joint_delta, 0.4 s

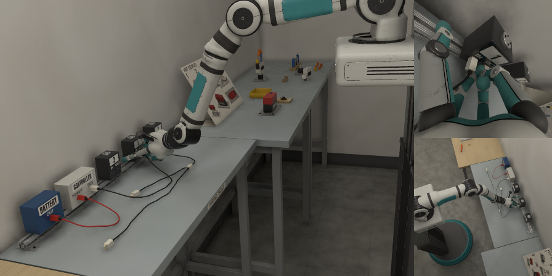R joints -2 87 68 39 -45 72, 821 -79 54, 81 -41 -42, -45 -89 1, 72, tips 0 -91 147, -10 4 130, 6 19 149, 13 -17 93, 0 -7 144. Torso joints 888. Base. Camera 178 1300 610, 27 -91 -33, -96 -26 -7

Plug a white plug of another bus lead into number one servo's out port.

R502506481503507492485i512496510m497485494r500500500l503509497 B500500500
